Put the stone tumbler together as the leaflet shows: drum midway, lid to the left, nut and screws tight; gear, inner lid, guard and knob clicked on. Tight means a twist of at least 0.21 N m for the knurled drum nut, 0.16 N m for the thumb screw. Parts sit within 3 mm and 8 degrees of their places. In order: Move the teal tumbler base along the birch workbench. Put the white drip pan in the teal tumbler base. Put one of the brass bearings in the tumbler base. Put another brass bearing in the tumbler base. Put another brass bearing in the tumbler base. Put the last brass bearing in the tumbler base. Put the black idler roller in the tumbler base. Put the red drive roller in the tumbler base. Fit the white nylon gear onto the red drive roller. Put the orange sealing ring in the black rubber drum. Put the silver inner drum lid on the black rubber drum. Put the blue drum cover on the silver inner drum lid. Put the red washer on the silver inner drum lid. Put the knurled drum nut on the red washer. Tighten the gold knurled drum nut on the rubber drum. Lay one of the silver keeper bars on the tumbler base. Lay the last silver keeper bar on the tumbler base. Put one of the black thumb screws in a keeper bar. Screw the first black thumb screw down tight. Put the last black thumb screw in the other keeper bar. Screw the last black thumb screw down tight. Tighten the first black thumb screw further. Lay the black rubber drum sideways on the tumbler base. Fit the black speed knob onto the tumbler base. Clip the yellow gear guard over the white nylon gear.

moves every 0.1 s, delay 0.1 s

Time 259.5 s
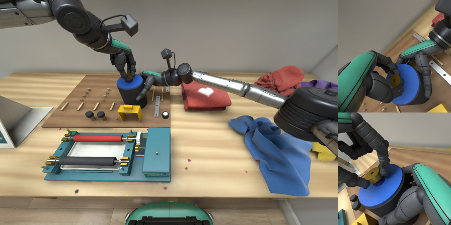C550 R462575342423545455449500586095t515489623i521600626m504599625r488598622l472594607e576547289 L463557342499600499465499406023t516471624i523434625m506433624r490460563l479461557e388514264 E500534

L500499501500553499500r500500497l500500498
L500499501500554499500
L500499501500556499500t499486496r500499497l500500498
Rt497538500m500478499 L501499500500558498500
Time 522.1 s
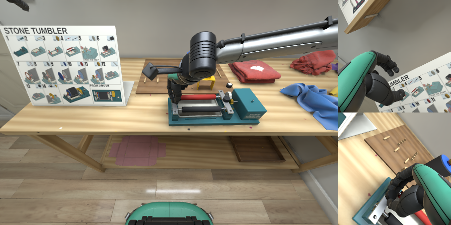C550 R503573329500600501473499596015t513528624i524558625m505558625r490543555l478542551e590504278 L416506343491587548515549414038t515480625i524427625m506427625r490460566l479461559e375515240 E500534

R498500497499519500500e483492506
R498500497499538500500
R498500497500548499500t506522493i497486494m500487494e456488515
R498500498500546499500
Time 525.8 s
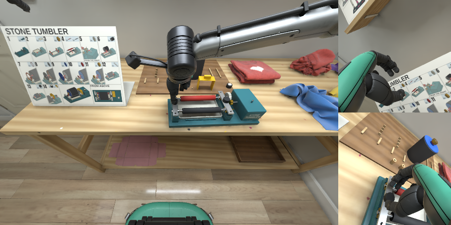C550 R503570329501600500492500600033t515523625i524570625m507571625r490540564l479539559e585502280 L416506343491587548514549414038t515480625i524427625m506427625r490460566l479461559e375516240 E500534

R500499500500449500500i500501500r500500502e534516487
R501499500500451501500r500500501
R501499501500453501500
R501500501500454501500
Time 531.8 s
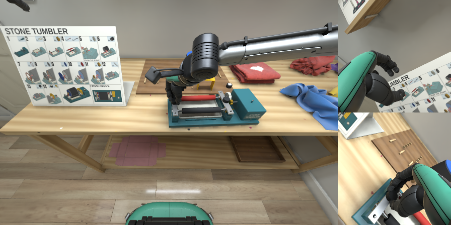C550 R503574328501600500463500593014t506528623i524555624m508559626r490543556l478542551e592507278 L416506343491587548515549414038t515480625i524427625m506427625r490460566l479461559e375516240 E500534

R500500500t502503500i500499500m499498500
Rt500499500i500501500m500501500
R501501500499501500500t501499500i500502500m501502500
Rt502498500i500503500m501502500
Rt502498500i500503500m500503500
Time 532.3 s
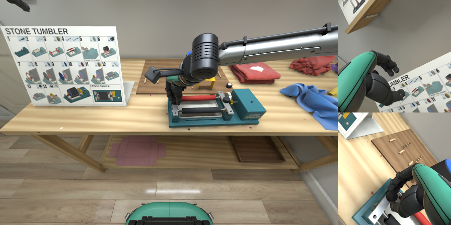C550 R503574328500600500464500593018t504526623i525557625m508561626r490543556l478542551e592507278 L416506343491587548515549414038t515480625i524427625m506427625r490460566l479461559e375516240 E500534

R500499499t505494500i501511500m500510500r500498502l500499502
R500497499t507494501i499512501m499513500r500497504l500499503
R499491499t506497501r500498507l501498506
R500482500t505501501m499502500l500499504
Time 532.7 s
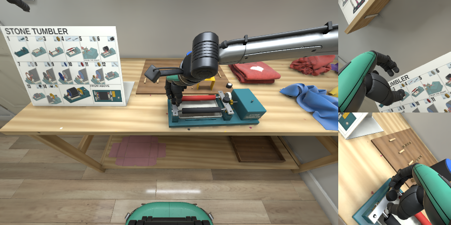C550 R503573328501600499464501593035t511520624i525568625m507572626r490540559l478541553e592507278 L416506343491587548515549414038t515480625i524427625m506427625r490460566l479461559e375516240 E500534

R500476500m499498500r500499503l500500502e500489495
R500477500t502502500m500497500r500500502l500500502
R500483499r500500503l501499503
R500492499
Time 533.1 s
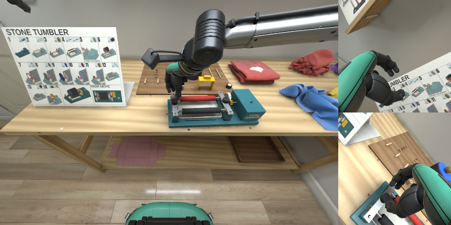C550 R503565328500600500464500593034t514522624i524570626m506571626r490540564l478540557e592504277 L416506344491587548515549414038t515480625i524427625m506427625r490460566l479461559e375516241 E500534

R500497500
hold
hold
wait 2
Ri500502500
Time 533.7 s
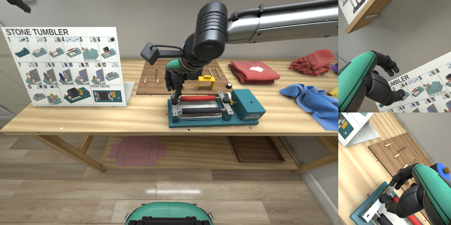C550 R503564328501600500464501593033t515523624i524570626m507571626r490540566l479539559e593504277 L416506344491587548515549414038t515480625i524427625m506427625r490460566l479461559e375516240 E500534

Rt500489502i500515500m500507500r500500503l500500501
Rt499469499i499533496m499522499r498506523l501499511
Rt499453490i498548486m498540493r496535545l498513536
Rt499457484i497542482m498545486r497577537l493552542
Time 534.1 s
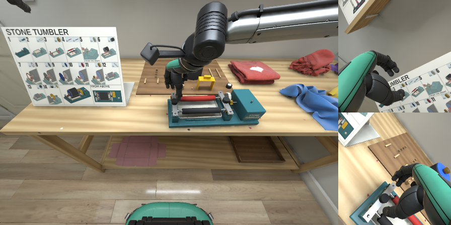C550 R503564328501600500464501593092t514492624i523604621m506594624r489548594l479539576e593504277 L416506344491587548515549414038t515480625i524427625m506427625r490460566l479461559e375516240 E500534

Rt501471483i498525486m498536484r499582511l487582513
Rt501488490i499510493l493566490
Rt501495495r501520491l499530482
Rl502508491
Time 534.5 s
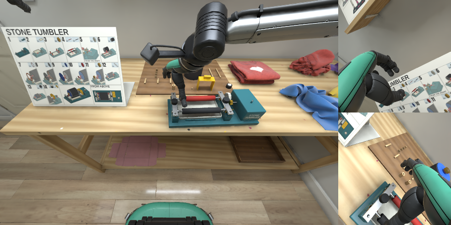C550 R503564328501600500464501593096t515464607i521629607m504630609r488629606l469619590e593504277 L416506344491587548515549414038t515480625i524427625m506427625r490460566l479461559e375516240 E500534

R502499502500501501500t500504504i500495504m500495504r500496504l503497503
R506498507501503504500t500511508i500490509m500489509r500489509l502493507
R513497515501505508500t500512509i500488510m500488510r500488509l501492508
R520496522501508512500t500510507i500489508m500490508
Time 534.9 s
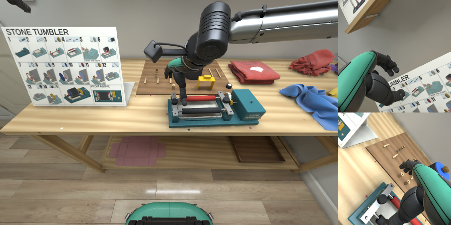C550 R505563331495600500468498595096t515473614i521621615m504620617r488620613l472615595e596505275 L416506344491587548515549414038t515480625i524427625m506427625r490460566l479461559e375516240 E500534

R524495527501510514500t500506504m500495504r500496503l500497502
R525495529502511515500i500498501m500499500r500497502e520513488
R525495529502511516500t500498498i500496501m500498500r500498502e518512488
R525496528502511516500t500493495i500499500r500500501
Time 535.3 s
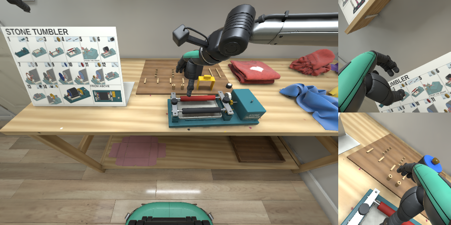C550 R514561342475597504483491598096t515479618i521613619m504616620r488615616l472611597e604510270 L416506343491587548515549414038t515480625i524427625m506427625r490460566l479461559e375516240 E500534

R526497527501511516500t500499499m500499501r500499501
R526500525501512516500t500506503r500499500
R525500525502512516500t500513505i500496501m500498500
R524501524502511516500t500499500i500501500m500499500
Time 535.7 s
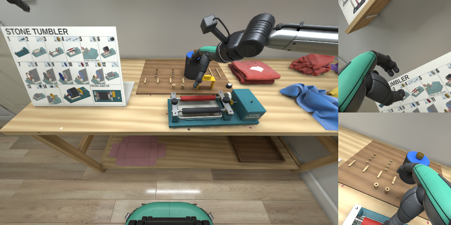C550 R523560353455589512502488599096t515482619i521612620m504614621r488614617l472611597e610517266 L416506343491587548514549414038t515480625i524427625m506427625r490460566l479461559e375516240 E500534

R524501524502511516500t500499500i500501500
R525501524501511516500t500507502i500497501m500498501
R525501525501511516500t501500500i500501500m500501500e506509494
R524501526502511515500t500497499e503509498
